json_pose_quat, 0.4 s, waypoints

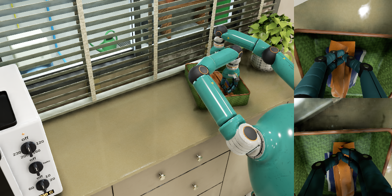R 678 -147 76, 1 1 -100, -38 -93 -1, 0, tips 0 -8 146, 12 5 147, -12 3 147. L 466 -55 77, 1 -1 -100, 37 93 -1, 0, tips 0 6 147, 12 -4 147, -12 -4 147. Base. Camera -438 972 1055, 68 -39 -62, -51 -86 -1
{"right": {"position": [0.678, -0.147, 0.076], "rotation": [0.005, -0.981, 0.193, -0.003], "gripper": 0.000, "thumb": [0.000, -0.008, 0.146], "index": [0.012, 0.005, 0.147], "middle": [-0.012, 0.003, 0.147]}, "left": {"position": [0.466, -0.055, 0.077], "rotation": [0.004, 0.191, 0.982, -0.004], "gripper": 0.000, "thumb": [0.000, 0.006, 0.147], "index": [0.012, -0.004, 0.147], "middle": [-0.012, -0.004, 0.147]}, "base": [0.000, 0.000, 0.000]}

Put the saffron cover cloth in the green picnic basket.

{"right": {"position": [0.691, -0.118, 0.052], "rotation": [0.015, -0.981, 0.193, -0.020], "thumb": [0.000, 0.005, 0.140], "index": [0.012, -0.005, 0.143], "middle": [-0.012, -0.007, 0.143]}, "left": {"position": [0.479, -0.025, 0.053], "rotation": [0.003, 0.191, 0.982, -0.003], "thumb": [0.000, -0.008, 0.140], "index": [0.012, 0.007, 0.143], "middle": [-0.012, 0.007, 0.142]}}
